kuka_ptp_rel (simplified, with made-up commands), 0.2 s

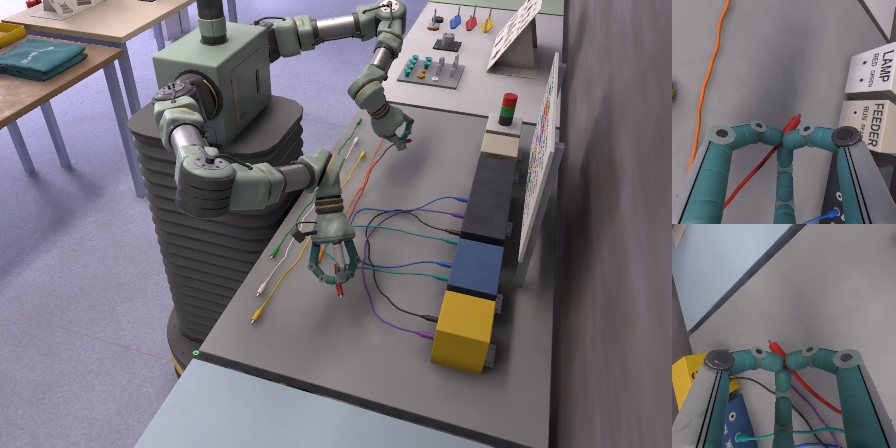R joints 101 55 -115 123 98 -117 -12, 478 -386 82, 30 -50 -81, -42 69 -58, 5, tips 0 -10 131, 10 5 132, -9 4 132. L joints 101 31 -115 127 108 -123 9, 467 228 83, 38 45 -81, 52 62 59, 2, tips 0 7 130, 10 -4 132, -9 -4 132. Torso joints 350. Base. Camera 733 -1167 896, -25 74 -62, 95 32 1

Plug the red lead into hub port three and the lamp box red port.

R: PTP_REL {A1 0.04, A2 0.03, A3 -0.01, A4 0.05, A5 0.02, A6 -0.01, A7 0.01}
R: GRIP(0.0)
L: PTP_REL {A1 -0.33, A2 0.13, A3 0.48, A4 0.05, A5 0.29, A6 -0.65, A7 0.25}
L: GRIP(0.0)
L: SET_index({index_x -1.5, index_y 0.4, index_z -0.1})
